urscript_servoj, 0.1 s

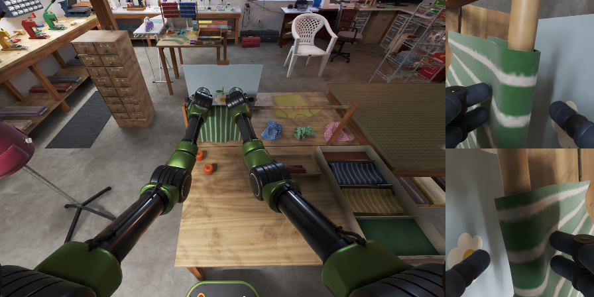R joints -14 53 53 -28 -37 -152, 906 -66 328, 55 -3 -84, -84 4 -55, 51, tips 0 -34 145, 12 33 147, -12 34 147. L joints -12 51 57 -24 -38 -156, 904 94 328, 54 3 -84, 84 5 54, 50, tips 0 34 145, 12 -33 146, -12 -33 147. Torso joints 677. Base. Head 0 48. Camera 116 0 881, 67 0 -75, 0 -100 0
servoj([-0.2508, 0.9179, 0.9325, -0.4913, -0.6427, -2.6480]) # right
rq_move(153) # right
set_thumb([0.000, -0.034, 0.145]) # right
set_index([0.012, 0.033, 0.147]) # right
set_middle([-0.012, 0.034, 0.147]) # right
servoj([-0.2119, 0.8892, 0.9900, -0.4276, -0.6576, -2.7183]) # left
rq_move(154) # left
set_thumb([0.000, 0.034, 0.145]) # left
set_index([0.012, -0.033, 0.146]) # left
set_middle([-0.012, -0.033, 0.147]) # left
set_torso([0.677])
set_base([0.000, 0.000, 0.0000])
set_head([-0.0014, 0.8366])

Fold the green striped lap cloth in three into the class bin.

rq_move(153) # left
set_middle([-0.012, -0.033, 0.146]) # left
set_base([0.000, 0.000, 0.0001])
set_head([-0.0044, 0.8369])
